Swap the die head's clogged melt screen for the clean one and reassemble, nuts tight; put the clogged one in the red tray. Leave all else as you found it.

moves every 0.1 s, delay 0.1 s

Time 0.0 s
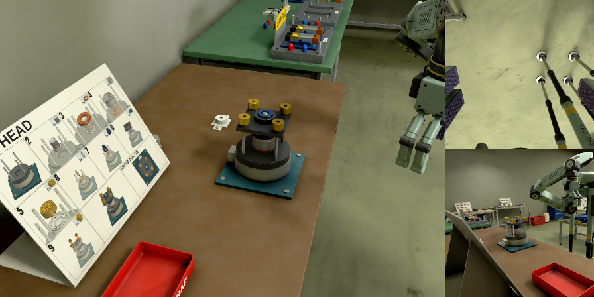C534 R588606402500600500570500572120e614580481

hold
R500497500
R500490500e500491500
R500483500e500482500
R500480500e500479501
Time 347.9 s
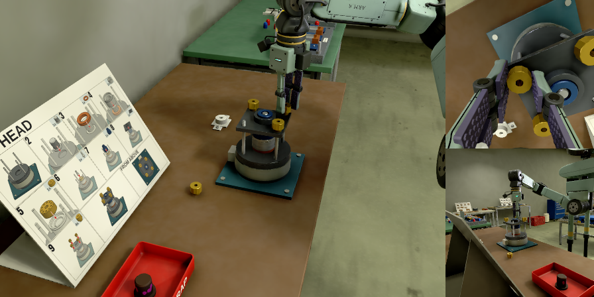C534 R537617473500600500424500435026e626573479

R500499498500555500500e500498499
R500499499499554500500e499502501
R500499499499555500500e500500500
R500498498500555500500e500502501
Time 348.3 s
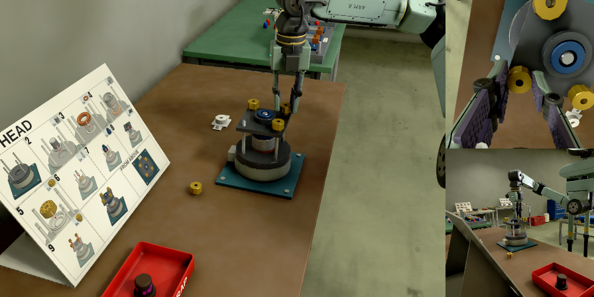C534 R537617473500600500402500522026e626573479

R500498498500555500500e500498499
R500498498500555500500e500499500
R500498498499551500500e500500500
R500498498500533501500
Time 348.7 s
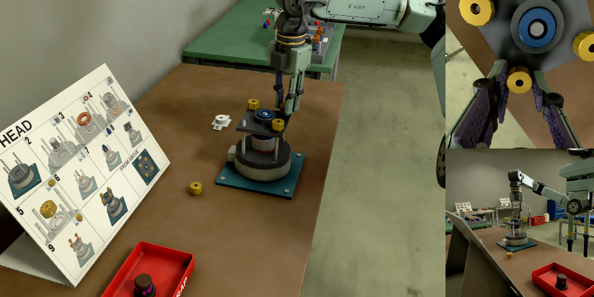C534 R537617474500600500441500581026e626573479

R500498498500511500500
hold
hold
R500498498499501500514e500502501
R500498498499499500510e499504502
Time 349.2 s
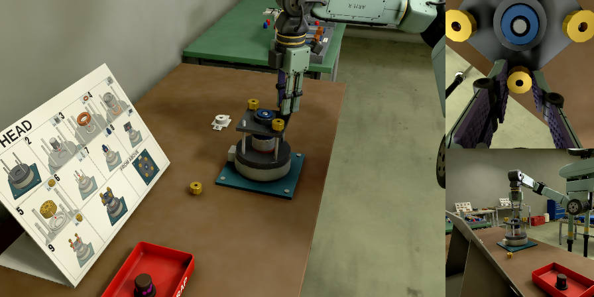C534 R537617474500600500458500591026e626572479

R500498498500479500500
R500500499500457500500
R500501500500446500500
R500500501500446500500e498510504
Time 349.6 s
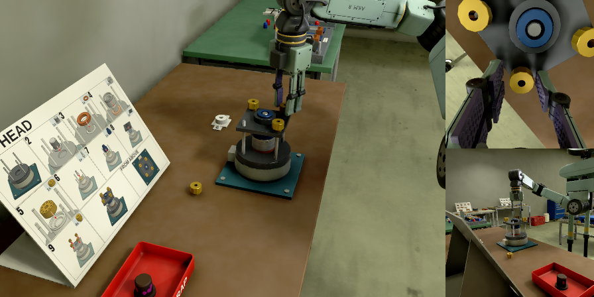C534 R537617473500600500432500573036e625577480

R500500500500446500500e498505502
R500500500500445500500e500500500
R500500500500445500500e500499500
R500500500500445500500e501497499
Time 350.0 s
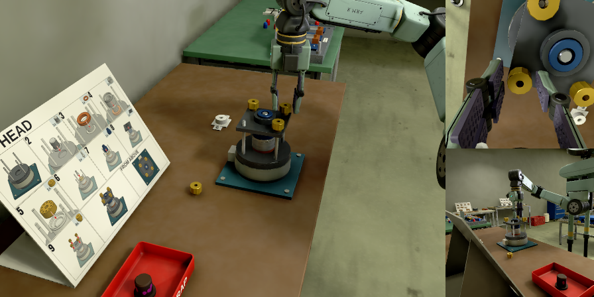C534 R537617473500600500400500499036e624580482

R500500500500444500500e500500500
R500500500500445500500e500500500
R499500500500445500500e499502501
R500500500500444500500e500500500
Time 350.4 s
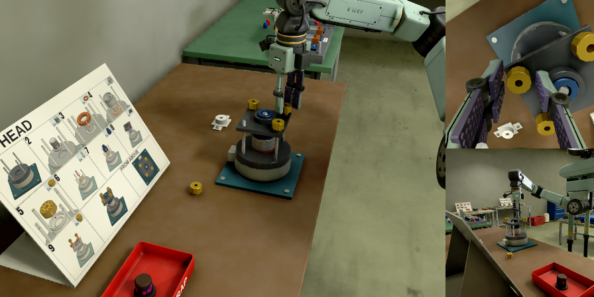C534 R537617473500600500432500426036e624579482

R500500500500445500500e502497499
R500500500500445500500e501500500
R500500500500445500500e501500500
R500500500500445500500e500501500
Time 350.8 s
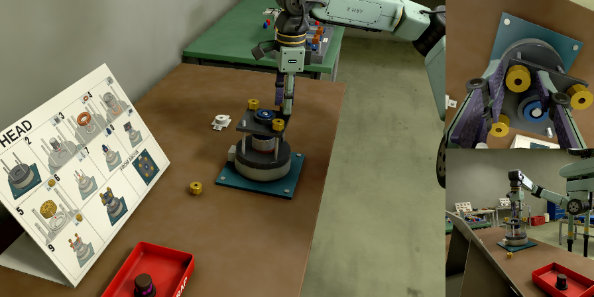C534 R537617473500600500509500400036e624579482

R500500500500445500500e501500500
R500500500500445500500e500502501
R500500500500445500500e500500500
R500500500500446500500e500501500
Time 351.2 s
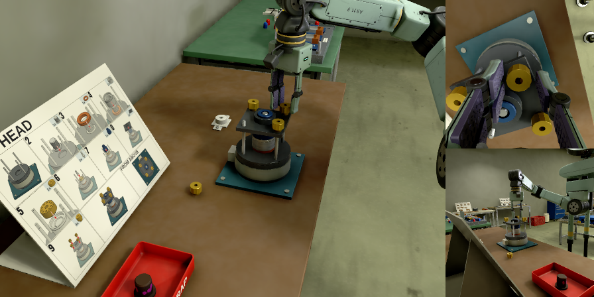C534 R537617473500600500580500440036e624580482

R500500500500445500500e501495498
R500500500500444500500e499502501
R500500500500445500500e500500500
R499500500500446500500e499502501
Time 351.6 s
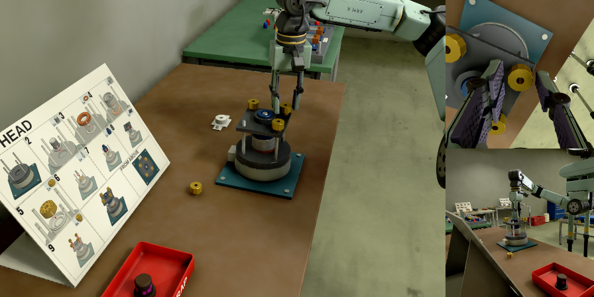C534 R537617473500600500598500518036e624580482

R500500500500445500500e500498499
R500500500500446500500e499503501
R500500500500444500500
R500500500500449500482e499504502
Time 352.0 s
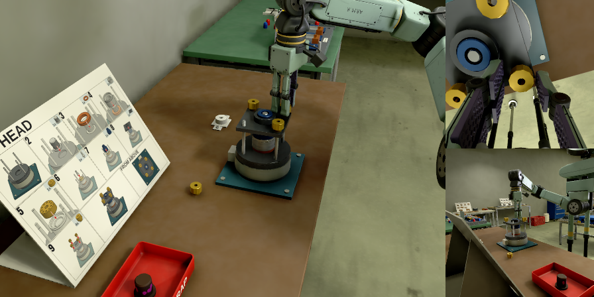C534 R537617473500600500545500589036e623582483

R500500501500469500500e503492497
R501499500500495500500
R500500499500523500500
R500500498500544500500
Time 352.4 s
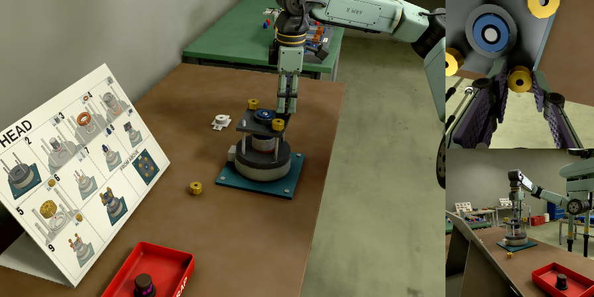C534 R537617474500600500511500599027e624580482

R500500498500553500500
R500500498500555500500e504485493
R500500498499556500500e502491496
R500500498499556500500e500500500
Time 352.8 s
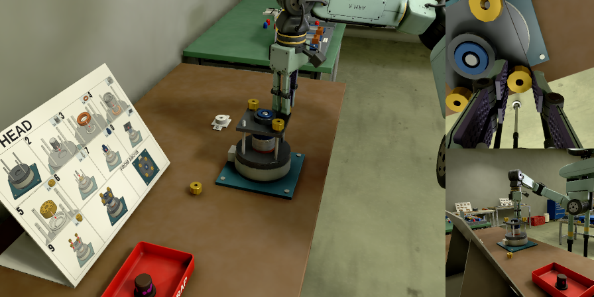C534 R537617474500600500574500568026e626574479

R500500498499555500500e500498499
R500500498499556500500e500500500
R500500498500556500500e500500500
R500500498500557500500e499502501
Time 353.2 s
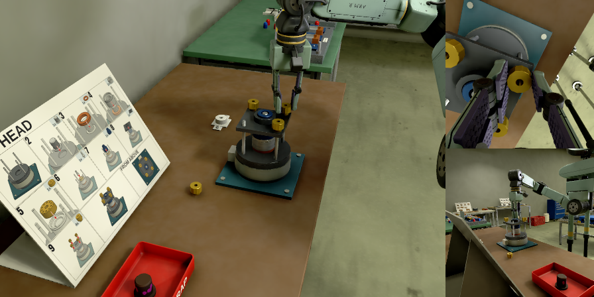C534 R538617474500600500600500493026e626573479

R500500498499555500500e499504502
R500500498499556500500e500500500
R500500498500556500500e500500500
R500500498500556500500e500498499
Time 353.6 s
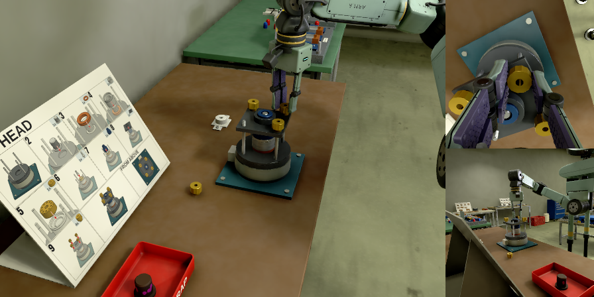C534 R538617473500600500562500422026e626573479

R500499498500555500500e500502501
R500499498500556500500e500502501
R500499498500555500500e500502501
R500499498500555500500e501497499
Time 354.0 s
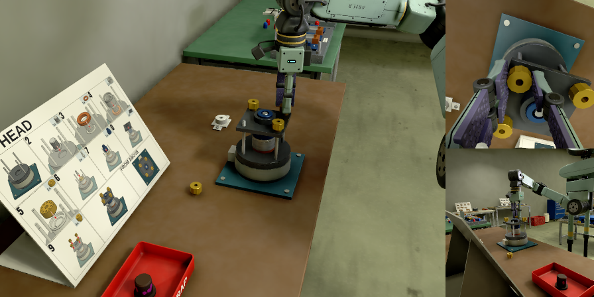C534 R538617473500600500485500401026e626573479

R500499498500555500500e501498499
R500499498500555500500e500502501
R500499498500556500500e500500500
R500499498500555500500e499502501
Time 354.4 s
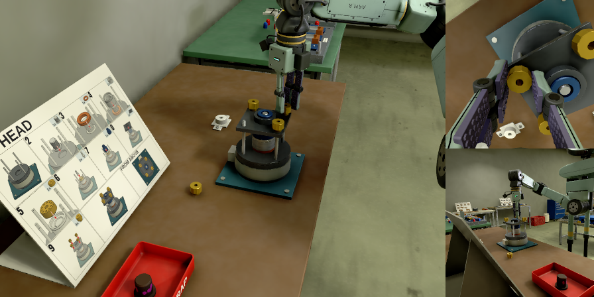C534 R537617473500600500417500444026e626573479

R500499498500555500500e500498499
R500499498499556500500e500500500
R500499499499557500500e500499500
R500499499500556500500e500501501
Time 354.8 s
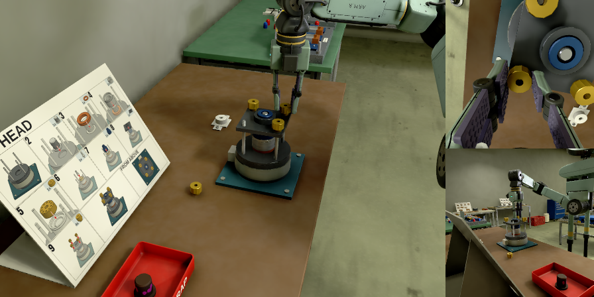C534 R537617473500600500402500522026e626573479

R500499498500556500500e500500500
R500499498500552500500e500499499
R500499498500532500500
R500499498500512500500e500501501
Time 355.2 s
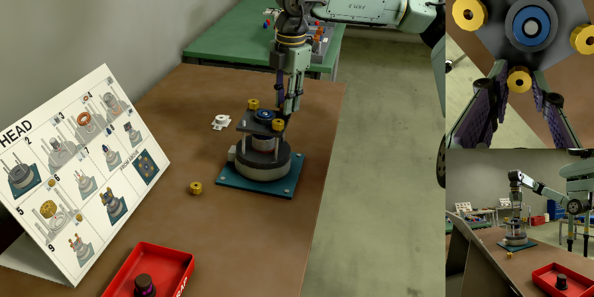C534 R537617473500600500453500588026e626572479

hold
hold
R500499498500502500515
R500499498500499500510
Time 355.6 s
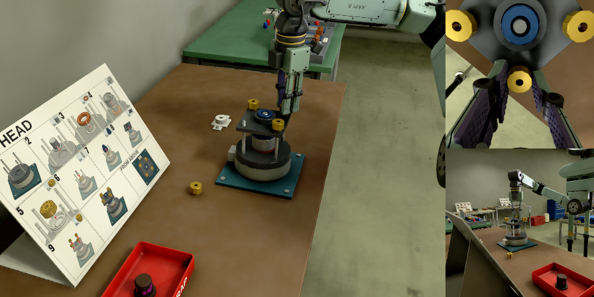C534 R537617473500600500457500590026e626573479

R500499499500479500500
R500500500500457500500
R500500501500447500500
R500500500500445500500e498511504
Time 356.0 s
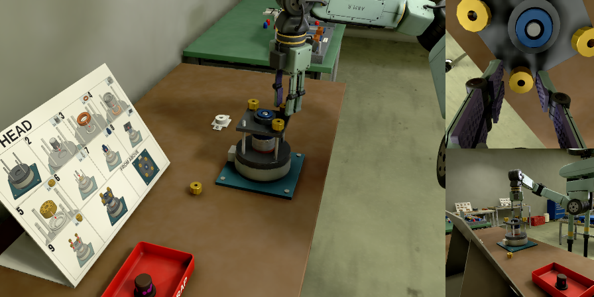C534 R537617473500600500432500573036e625576480

R500500500500444500500e498508503
R500500500500445500500e500500500
R500500500500444500500e500500500
R500500500500446500500e501497499
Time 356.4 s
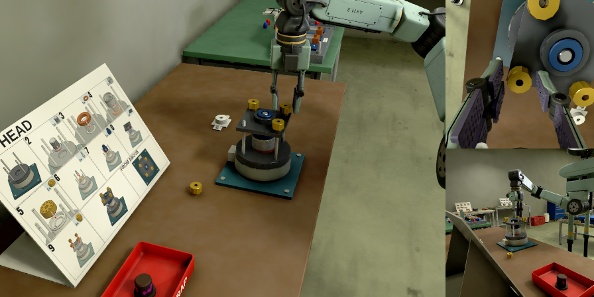C534 R537617473500600500401500489036e624580482

R500500500500445500500e500500500
R500500500500445500500e500500500
R500500500500446500500e499503501
R500500500500444500500e500500500
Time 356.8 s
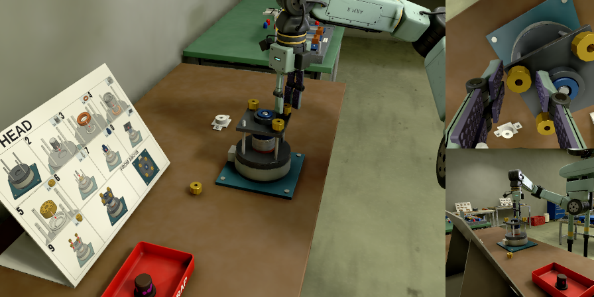C534 R537617473500600500432500426036e624580482

R500500500500445500500e502495498
R500500500500445500500e501498499
R500500500500446500500e500500500
R500500500500444500500e499502501
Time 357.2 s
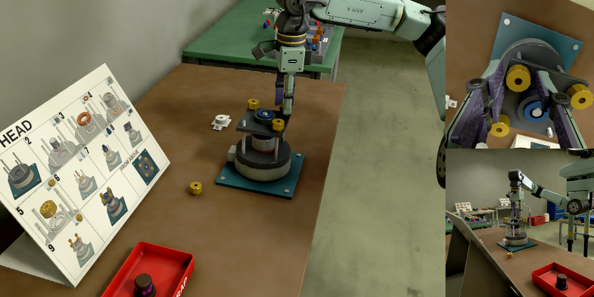C534 R537617473500600500508500400036e624579482

R500500500500444500500e500500500
R500500500500445500500e500502501
R500500500500445500500e500500500
R500500500500445500500e500501500
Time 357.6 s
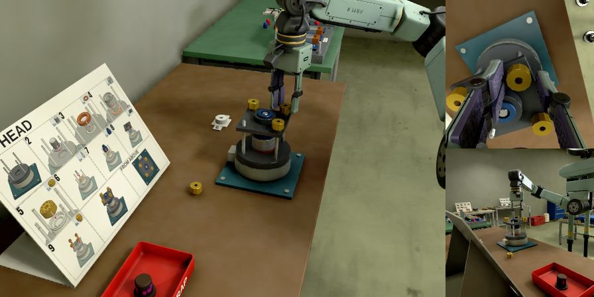C534 R537617473500600500579500439036e624580482

R500500500500446500500e501498499
R500500500500445500500e499502501
R500500500500445500500e501497499
R500500500500444500500e499502501
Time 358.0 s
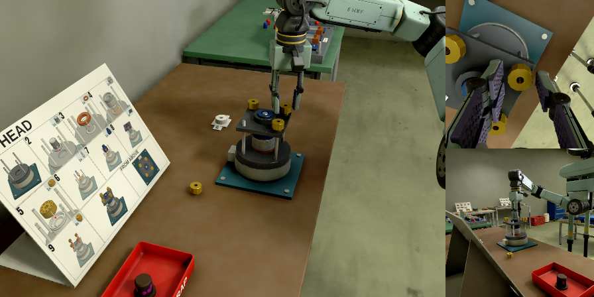C534 R537617473500600500599500517036e624580482

R500500500500446500500e500499500
R500501500500445500500e499503501
R500500500500445500500
R499500500500449500482e498505502
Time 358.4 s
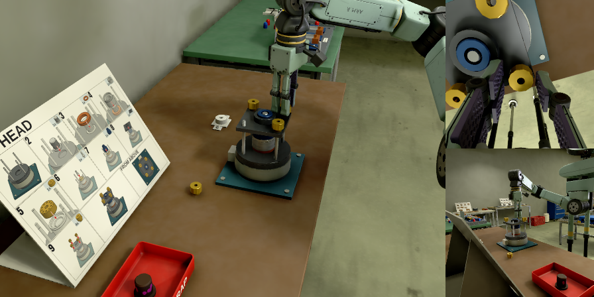C534 R538617473500600500554500584036e624580482

R500500500500470500500e503492497
R501499500500495500500
R500499499500523500500
R500499498500544500500
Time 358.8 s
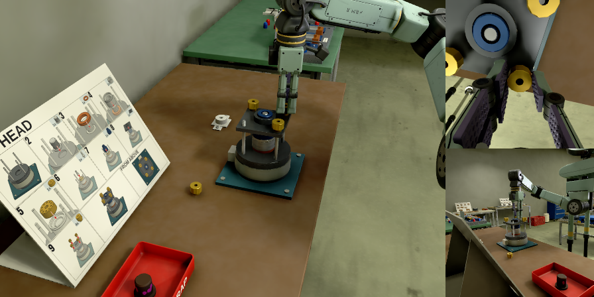C534 R538617473500600500511500599027e624580482

R500500498500554500500
R500500498500556500500e504484493
R500499498500557500500e503491496
R500499498500556500490e500500500
